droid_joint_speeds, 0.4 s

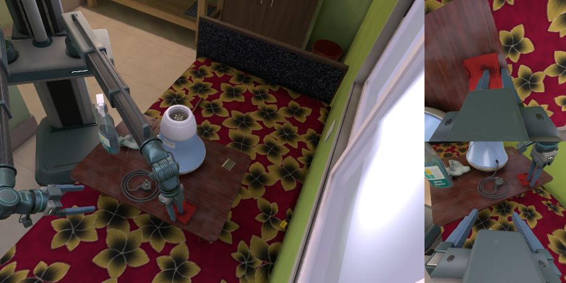R joints -8 218 236 51 -98 -96, 841 123 321, -24 75 -62, 96 30 -1, 80. L joints 14 234 236 -5 -81 22, 928 407 234, 14 13 -98, 57 -82 -3, 28. Torso joints 520. Camera 1436 264 1245, -60 28 -75, 31 94 10

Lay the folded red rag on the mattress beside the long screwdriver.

[0.00, 0.001, 0.001, 0.00, 0.00, 0.00, 0.00, 0.00, 0.000, 0.000, 0.00, 0.00, 0.00, 0.99, 0.000]
